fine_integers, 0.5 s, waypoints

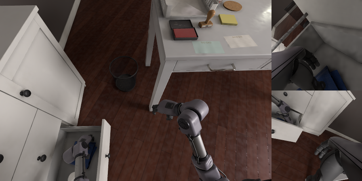R 355 -223 487, 0 0 -100, 76 64 0, 60, tips 15 9 125, 24 84 125, 5 84 125, -11 40 66, -27 37 60. L 409 275 145, -11 10 -99, -84 52 15, 42, tips 15 -18 125, 23 -76 126, 5 -76 125, -11 -40 66, -27 -37 59. Base. Head -20 62. Camera 221 -22 1145, 44 -16 -88, -34 -94 0
35524,-22291,48662,-13232,-28471,40,6029,1549,887,12451,2387,8410,12538,500,8423,12519,-1128,3984,6629,-2696,3727,5991,40883,27504,14460,15013,-26929,-2197,4244,1514,-1824,12461,2307,-7564,12556,500,-7573,12537,-1131,-4024,6621,-2699,-3733,5939,0,0,0,-3504,10808

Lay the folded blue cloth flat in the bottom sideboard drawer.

35526,-22282,48664,-13230,-28468,32,6021,1558,887,12455,2383,8465,12541,500,8501,12440,-1127,3962,6661,-2698,3728,6018,40613,27415,12527,15736,-25884,-3429,4138,1530,-1897,12461,2309,-7393,12556,500,-7404,12539,-1152,-4036,6594,-2734,-3801,5907,5,-2,1,-3495,10810
